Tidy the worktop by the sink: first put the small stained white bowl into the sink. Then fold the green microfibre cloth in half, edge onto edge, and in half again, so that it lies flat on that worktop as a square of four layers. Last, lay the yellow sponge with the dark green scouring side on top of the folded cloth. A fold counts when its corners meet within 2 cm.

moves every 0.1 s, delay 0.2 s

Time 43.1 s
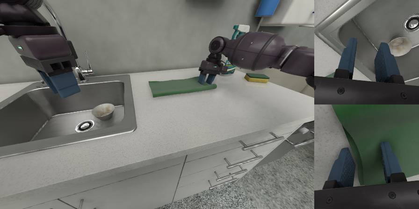C536 R565562384487599497403487480034e614523311 L445532307500600500414500552030e371491261

R495502498
R496502499500500500490
R495502499
R495502499499500500494
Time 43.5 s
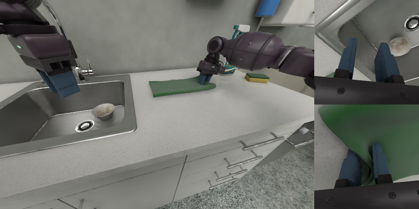C536 R562562384486599498403486479014e613523312 L445532307500600500414500552030e371490261

R494501499499500500494
R494502499
R496503499500500500500
hold
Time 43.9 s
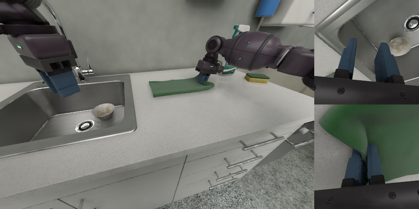C536 R560561384486599497403486479007e612523312 L445532307500600500414500552030e371490261

hold
R499501499
R495495499500500498500
R491486498501500496500e494491504
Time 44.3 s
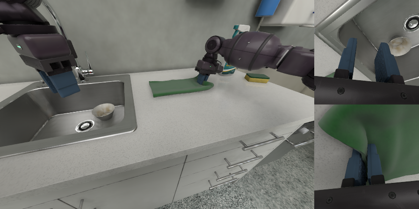C536 R560561383486599498403486479007e612523312 L445532307500600500414500552030e371490261

R483475496501500493500
R478466494502500492500
R470465492501500493500
R467469492501500494500
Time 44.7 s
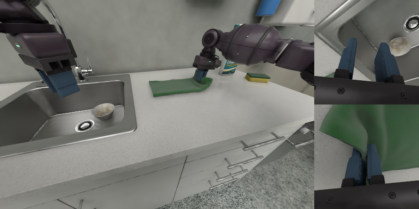C536 R555553382493600499402493479007e610520313 L445531306500600500414500552030e371490260

R468477492
R470484493
R467487491
R461489490e477494510
